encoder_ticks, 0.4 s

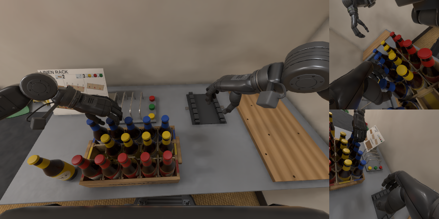R joints 90 72 -75 135 86 -64 23, 348 -178 1101, 3 3 -100, 71 70 4, 43, tips 15 18 125, 21 76 125, 3 76 125, -13 76 121, -27 79 109. L joints 62 75 -63 123 109 -61 -48, 334 211 1016, 8 -6 -99, -4 100 -7, 41, tips 15 -19 124, 21 -75 125, 4 -75 126, -13 -75 122, -28 -78 109. Torso joints 350. Base. Head 0 52. Camera 70 0 1435, 61 0 -79, 0 -100 0
3073,2862,1195,3589,3030,1323,2304,43,15,18,125,21,76,125,3,76,125,-13,76,121,-27,79,109,2753,2899,1330,3452,3292,1358,1500,41,15,-19,124,21,-75,125,4,-75,126,-13,-75,122,-28,-78,109,350,0,0,2048,2048,2634

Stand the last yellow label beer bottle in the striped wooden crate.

3073,2862,1195,3589,3030,1323,2304,43,15,18,124,21,75,125,4,76,125,-13,76,121,-27,78,109,2771,2898,1344,3455,3305,1337,1515,41,14,-19,124,21,-75,125,4,-75,126,-13,-75,122,-28,-78,109,350,0,0,2048,2047,2635
